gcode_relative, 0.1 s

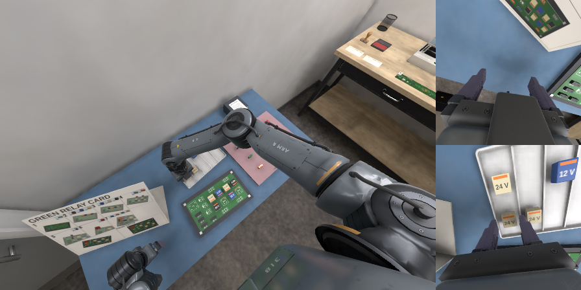R 486 -38 907, 0 0 -100, 10 -99 0, 46. L 276 250 960, 0 0 -100, 17 -99 0, 94. Base. Camera 209 -38 1738, 34 -27 -90, -61 -79 0

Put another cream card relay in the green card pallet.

T1 G91 G1 X0.1 Y0.0 Z-1.0
